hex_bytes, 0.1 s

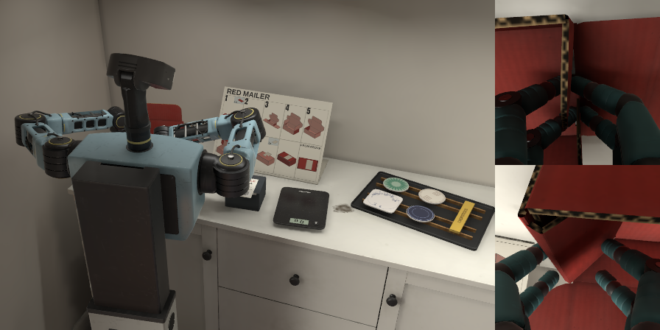R -229 991 1685, 16 75 64, -99 11 11, 43, tips 19 -28 131, 19 31 131, -19 27 131, -19 -28 131. L -442 1040 1689, 0 100 2, -99 -1 16, 0, tips 18 -1 126, 19 -14 128, -19 -5 129, -19 8 130. Base. Camera 1056, 1 51 86, 100 -1 0

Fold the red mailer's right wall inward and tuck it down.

7E57EC7E47EE74780CA23800800800800800800800800800800800800800800800800800800FFF800800800800800800800800800800800800800800800
